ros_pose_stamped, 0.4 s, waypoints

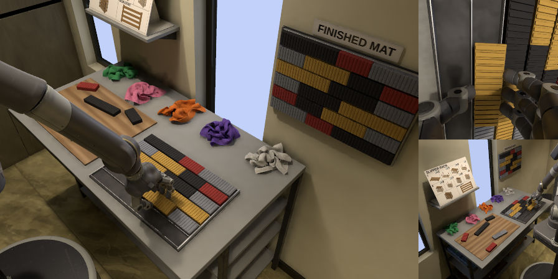R 549 -269 46, 30 8 -95, 91 26 32, 39, tips 0 -32 175, 30 30 178, 0 31 178, -30 31 178. Base. Camera 292 -976 955, 42 62 -66, 83 -55 1
pose: {position: {x: 0.5490, y: -0.2691, z: 0.0463}, orientation: {x: 0.596, y: 0.787, z: 0.127, w: 0.097}}
gripper: {position: 0.0390}
thumb: {thumb_x: 0.0000, thumb_y: -0.0318, thumb_z: 0.1754}
index: {index_x: 0.0303, index_y: 0.0305, index_z: 0.1779}
middle: {middle_x: 0.0000, middle_y: 0.0305, middle_z: 0.1778}
ring: {ring_x: -0.0303, ring_y: 0.0306, ring_z: 0.1775}
base: {forward: 0.0000, left: 0.0000, turn_left: 0.000}

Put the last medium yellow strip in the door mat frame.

pose: {position: {x: 0.5468, y: -0.2756, z: 0.0379}, orientation: {x: 0.597, y: 0.788, z: 0.122, w: 0.094}}
gripper: {position: 0.0246}
thumb: {thumb_x: 0.0000, thumb_y: -0.0088, thumb_z: 0.1682}
index: {index_x: 0.0303, index_y: 0.0179, index_z: 0.1749}
middle: {middle_x: 0.0000, middle_y: 0.0180, middle_z: 0.1747}
ring: {ring_x: -0.0303, ring_y: 0.0181, ring_z: 0.1745}
base: {forward: -0.0006, left: 0.0000, turn_left: 0.000}
